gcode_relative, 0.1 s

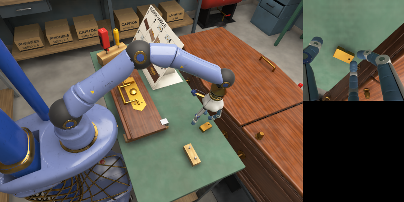R 634 -114 58, -1 0 -100, 99 15 -1, 58, tips 0 -77 147, 15 8 146, -15 9 147. Base. Camera 187 -467 809, 25 56 -79, 92 -38 2

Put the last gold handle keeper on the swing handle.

G91 G1 X7.1 Y-9.1 Z-1.5 A0.0 B0.0 C0.0 S58.8
